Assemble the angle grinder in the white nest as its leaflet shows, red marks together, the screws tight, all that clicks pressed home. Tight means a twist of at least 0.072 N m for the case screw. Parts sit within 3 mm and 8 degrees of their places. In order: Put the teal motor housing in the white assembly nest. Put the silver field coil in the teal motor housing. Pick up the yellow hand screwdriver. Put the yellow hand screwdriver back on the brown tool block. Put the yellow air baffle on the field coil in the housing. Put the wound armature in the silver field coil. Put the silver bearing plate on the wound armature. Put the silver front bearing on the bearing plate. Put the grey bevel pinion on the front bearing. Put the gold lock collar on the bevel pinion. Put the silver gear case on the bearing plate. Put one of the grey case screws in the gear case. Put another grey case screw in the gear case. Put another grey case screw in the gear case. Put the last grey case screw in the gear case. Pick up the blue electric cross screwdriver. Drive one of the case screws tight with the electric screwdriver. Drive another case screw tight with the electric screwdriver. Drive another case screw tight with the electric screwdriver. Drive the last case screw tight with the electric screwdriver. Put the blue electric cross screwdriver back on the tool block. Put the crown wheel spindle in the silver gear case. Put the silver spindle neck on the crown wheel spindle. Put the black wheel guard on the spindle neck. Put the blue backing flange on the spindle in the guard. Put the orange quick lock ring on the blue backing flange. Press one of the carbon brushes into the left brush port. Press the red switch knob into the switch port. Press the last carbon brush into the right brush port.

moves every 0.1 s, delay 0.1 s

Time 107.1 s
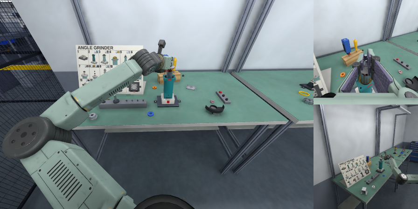C539 R519553404545525586589500454008e431565290 E509539

hold
hold
hold
hold
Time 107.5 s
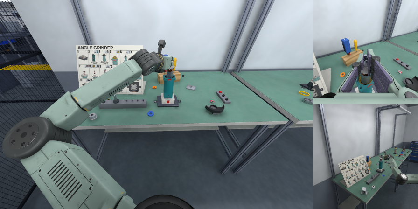C539 R519553404545525586589500454008e431565290 E509539

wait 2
R499498500499500501500
R498497500
R499497500499499501500
R499497500500499500500
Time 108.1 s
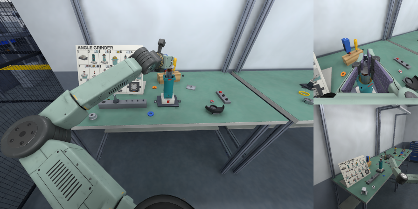C539 R519552404544527586589500454008e431564290 E509539

R500499499
R500502499
R500502500
R500501500
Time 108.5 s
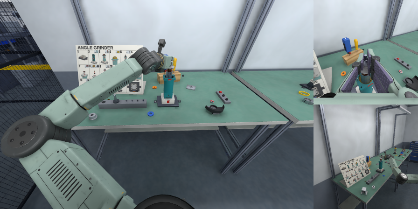C539 R519553404544527586589500455008e431564290 E509539

R500502500
R500503500
R500499500500500500500
hold
hold
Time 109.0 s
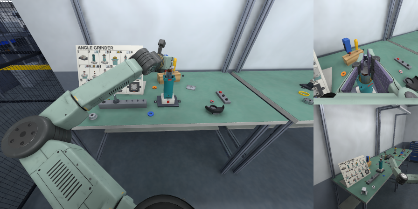C539 R519553404544526586589500455008e431564290 E509539

hold
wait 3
R500498501
R501497502500500499500
hold
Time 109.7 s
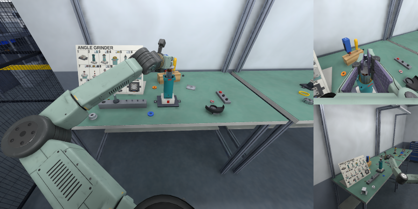C539 R519553404544527586589500455008e431564290 E509539

hold
R500499499
R500501499
R500502500
